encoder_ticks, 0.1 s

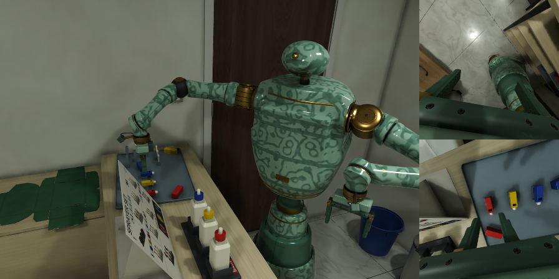R joints 109 77 -120 89 120 -89 77, 417 -520 1013, 0 0 -100, -66 -75 0, 38. L joints 46 74 -61 144 103 -108 101, 269 282 992, 0 0 -100, 0 -100 0, 110. Torso joints 408. Base. Camera 1215 376 1694, -74 -52 -42, -58 82 1
3285,2930,684,3061,3412,1036,2929,38,2569,2892,1354,3682,3221,819,3197,110,408,0,0,2048

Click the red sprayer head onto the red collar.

3210,2892,646,3023,3366,1176,2870,38,2565,2891,1352,3680,3214,821,3195,110,410,0,0,2048
